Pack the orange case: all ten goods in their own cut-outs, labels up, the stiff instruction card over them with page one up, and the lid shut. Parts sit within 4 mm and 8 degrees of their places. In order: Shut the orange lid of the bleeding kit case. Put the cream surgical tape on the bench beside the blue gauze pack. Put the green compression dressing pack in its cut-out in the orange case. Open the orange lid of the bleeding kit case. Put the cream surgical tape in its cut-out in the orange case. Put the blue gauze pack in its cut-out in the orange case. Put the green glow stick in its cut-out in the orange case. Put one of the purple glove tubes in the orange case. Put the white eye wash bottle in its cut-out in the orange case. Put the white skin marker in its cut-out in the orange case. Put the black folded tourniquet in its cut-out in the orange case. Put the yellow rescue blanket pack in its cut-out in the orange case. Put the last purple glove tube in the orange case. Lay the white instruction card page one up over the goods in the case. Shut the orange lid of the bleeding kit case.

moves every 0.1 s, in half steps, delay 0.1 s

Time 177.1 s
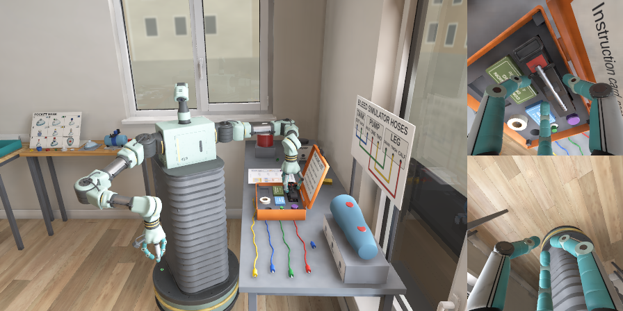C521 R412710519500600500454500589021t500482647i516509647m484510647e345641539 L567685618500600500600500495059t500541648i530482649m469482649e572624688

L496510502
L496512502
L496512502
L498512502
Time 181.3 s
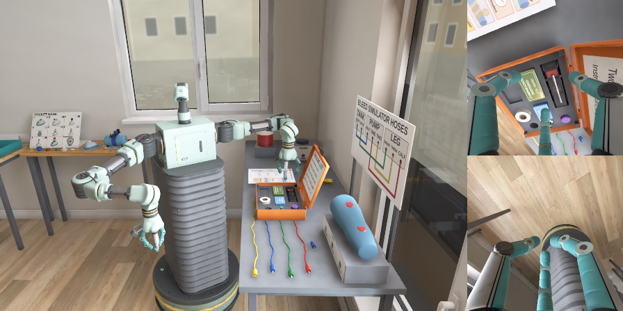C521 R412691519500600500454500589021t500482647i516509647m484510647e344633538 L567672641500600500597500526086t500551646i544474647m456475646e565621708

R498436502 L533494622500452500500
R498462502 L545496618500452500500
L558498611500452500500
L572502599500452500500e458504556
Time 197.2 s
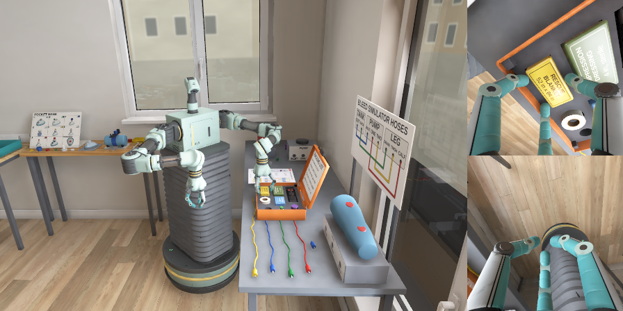C521 R451685581500600500432500573021t500482647i516509647m484510647e380628582 L532690627500600500600500495066t500546646i534481646m467481646e554632694

Lt500497500i504497500m496496500
Li504497500
Li504496500m498496501
Lm500497501
Li502496501m502497501
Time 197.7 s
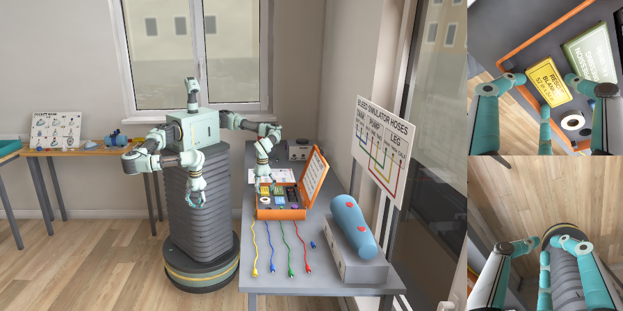C521 R451685581500600500432500573021t500482647i516509647m484510647e380628582 L532690627500600500600500495070t500544646i539478647m466479647e554632694

Li500496501m503498500
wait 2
L498490504
L498478504
L498454504
L500436504i498502499m498502499
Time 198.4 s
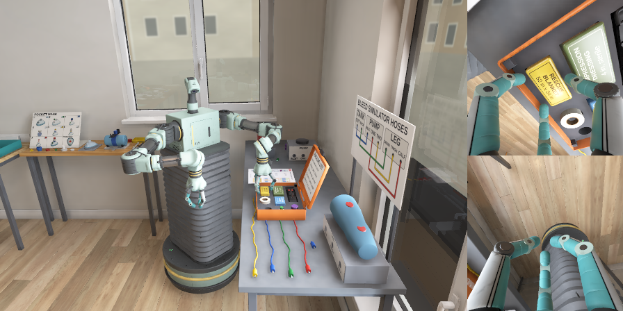C521 R451685581500600500432500573021t500482647i516509647m484510647e380628582 L532688627500600500600500494070t500544646i538476647m467477647e554630694

L502430502i499503499m498503500
L500500504m498502500
Lt500501500i500501500
hold
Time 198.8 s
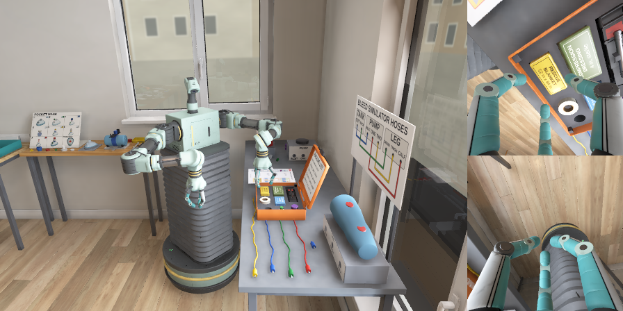C521 R450685582500600500432500573021t500482647i516509647m484510647e380628582 L532684627500600500600500494069t500544646i537479646m465480647e554627694

hold
L500498502
Lm499500500
L500484502
L502468502
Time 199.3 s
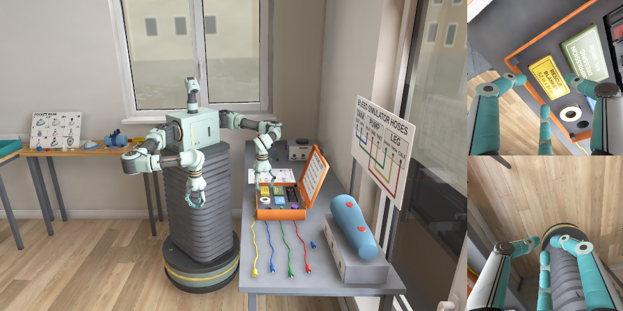C521 R451685582500600500432500573021t500482647i516509647m484510647e380628582 L532685627500600500600500494070t500545646i537479646m465480647e554628694

L502456500
L502452502
L502462502
hold
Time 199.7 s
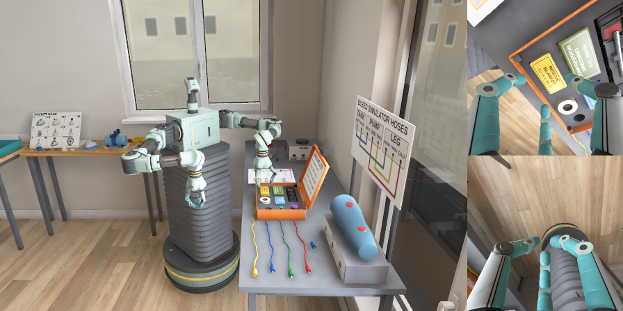C521 R451685581500600500432500573021t500482647i516509647m484510647e380628582 L532678627500600500600500495070t500545646i537479646m464480647e555623694

hold
L500496502
hold
hold
L507488527t500494500i496502500m505502500
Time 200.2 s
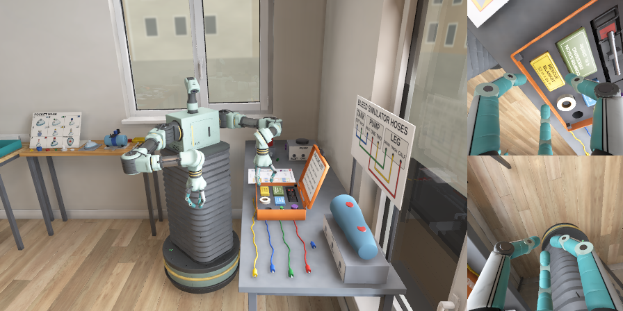C521 R451685581500600500432500573021t500482647i516509647m484510647e380628582 L532677627500600500600500494070t500545646i537479646m464480647e554622694

L516480554500502500500t500489500
L530478590i496502500
L538484615t500495500i496502500m503502500
L544492630500502500500t500498500i496502500
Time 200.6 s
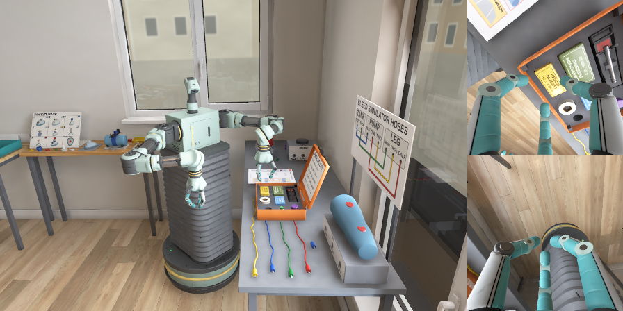C521 R451685581500600500432500573021t500482647i516509647m484510647e380628582 L536674638500600500600500494056t500535646i533481646m469482647e561621705

L547496636500504500500t500501500i499500500m500501500
L549496638t500496500i496502500m505503499
L549496642t500499500i498501500m501500500
L549494642502502502500t500498499i497502499m504502499
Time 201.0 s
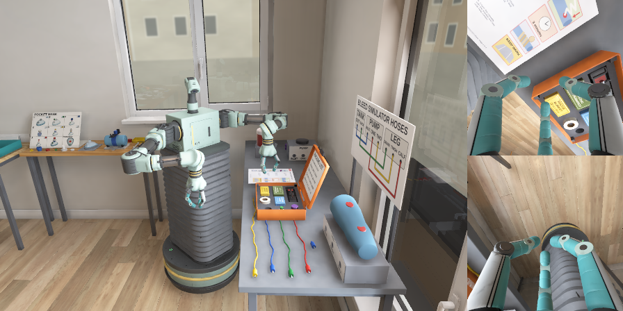C521 R451685582500600500432500573021t500482647i516509647m484510647e380628582 L544674661500600499600499492050t500532646i530483646m472484646e568621727

L547492642502504500500t500502500i500500501m499499500
L545490640
L545492640500504500500t500501501i501500501
L545492638
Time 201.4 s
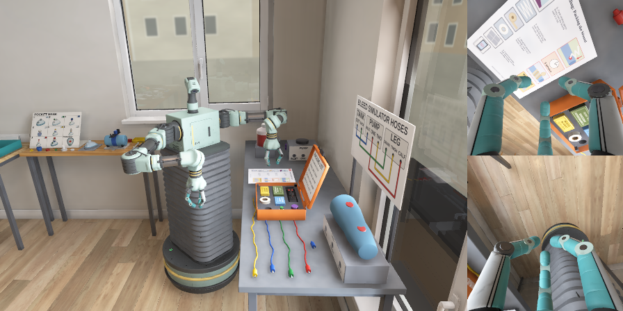C521 R451685582500600500432500573021t500482647i516509647m484510647e380628582 L553673687500600499599500490052t500534646i530483647m471483646e569620752

L545492636500504500500
L545492638
L543492640502504500500
L541490641
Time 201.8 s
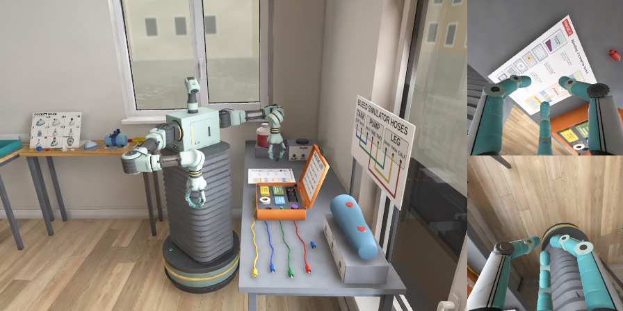C521 R451685582500600500432500573021t500482647i516509647m484510647e380628582 L560672707500600499599500488052t500534647i530483647m471483646e563620778

L541488639
L543488638502502500500
L545488638500504500500
L545488638
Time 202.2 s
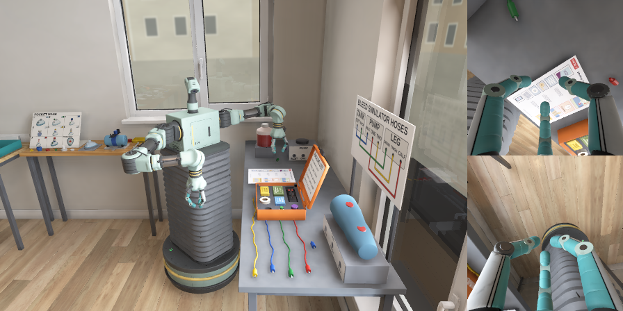C521 R451685582500600500432500573021t500482647i516509647m484510647e380628582 L568670733499600499599500486052t500534647i530483647m471483646e552621799

L545488638500504498500
L543490638
L543492638502504498500
L545492638e437502557
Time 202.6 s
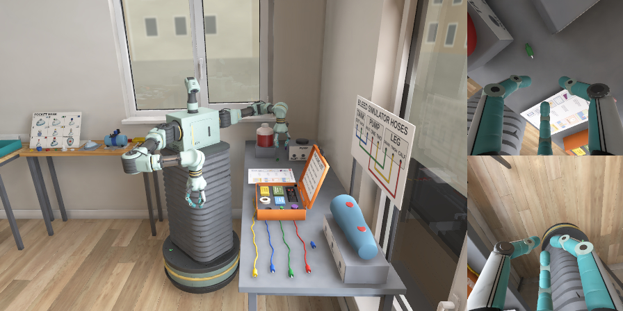C521 R451685582500600500432500573021t500482647i516509647m484510647e380628582 L574669753500600499599500485052t500534647i530483647m471483646e538621813

L545494636502504500500e443500544
L545494636e447498538
L543498638e452492533
L543500638500502498500e459492528
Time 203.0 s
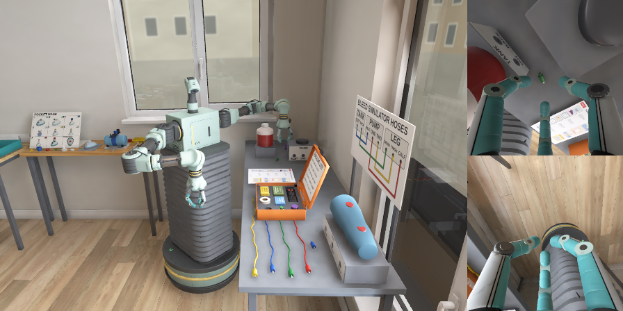C521 R451685582500600500432500573021t500482647i516509647m484510647e380628582 L582669776499600499599500483052t500534647i530483647m471483646e529621821

L541506637500504498500e468492521
L541510635e481490512
L541514633e489492507
L540520631502502498500e498496502
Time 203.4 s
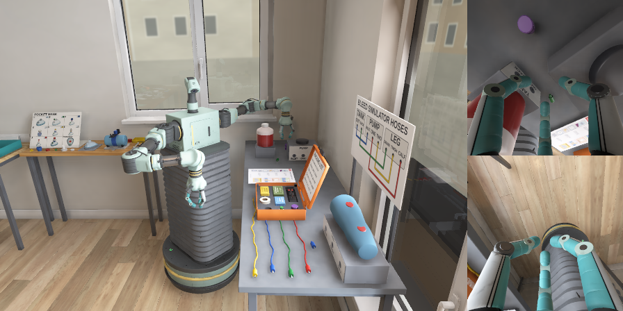C521 R451685582500600500432500573021t500482647i516509647m484510647e380628582 L590671801499600499598500481052t500534647i530483647m471483646e524620824

L538524627502502498500
L530528608
L521526583
L511516549
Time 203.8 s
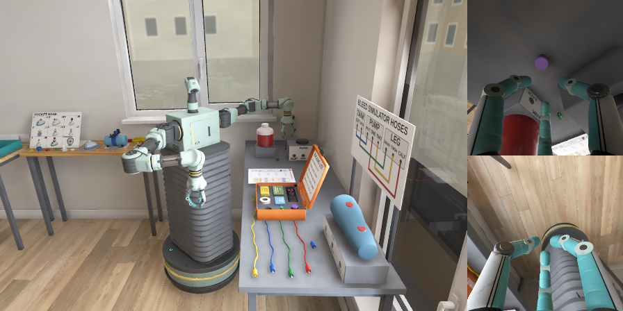C521 R451685582500600500432500573021t500482647i516509647m484510647e380628582 L595676818500600499598500481052t500534647i530483647m471483646e525620823

hold
hold
hold
hold
hold
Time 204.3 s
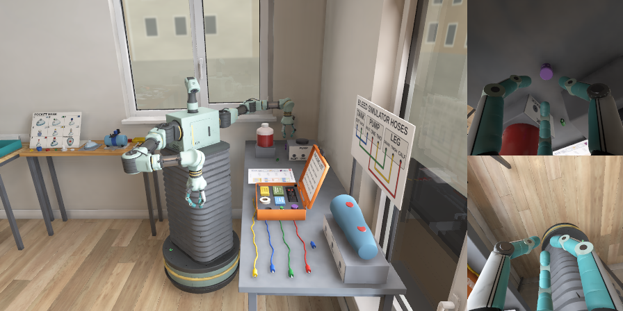C521 R451685582500600500432500573021t500482647i516509647m484510647e380628582 L596677820500600500598500481052t500534647i530483647m471483646e525620823

L498498500500502500500
L496496498
hold
L496496498
hold
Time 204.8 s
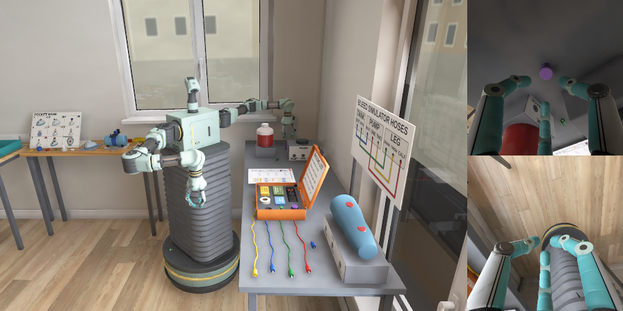C521 R451685582500600500432500573021t500482647i516509647m484510647e380628582 L596677820500600500598500480052t500534647i530483647m471483646e525620823

hold
L500520500
L502544500
Re500500500 L504570500e509530495
L504580498e511534493
